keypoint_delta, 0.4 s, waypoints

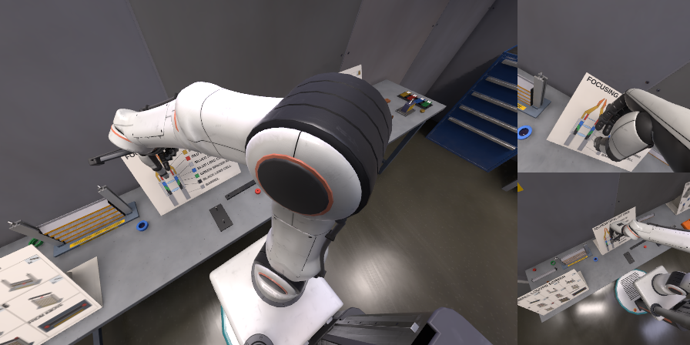R -345 533 426, 2 100 -4, -45 5 89, 12, tips 21 50 177, 34 83 178, 9 83 178, -14 57 94, -30 55 85. Base. Head -34 52. Camera 778, 0 79 62, 100 0 0

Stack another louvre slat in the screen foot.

R621502577500500504505499497t500500500i499500500m500499500r500500500l501500500
